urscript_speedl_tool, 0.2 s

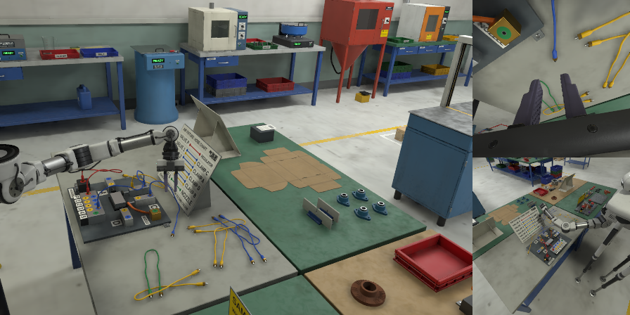R -222 838 1450, 5 91 -41, 99 0 14, 26. Base. Camera 1003, 2 43 90, 100 -5 0

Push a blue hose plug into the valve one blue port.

speedl(in_tool([0.000, 0.019, 0.082, 0.06, -0.65, 0.13]), a=5)
rq_move(196)
set_base([0.000, 0.000, 0.00])
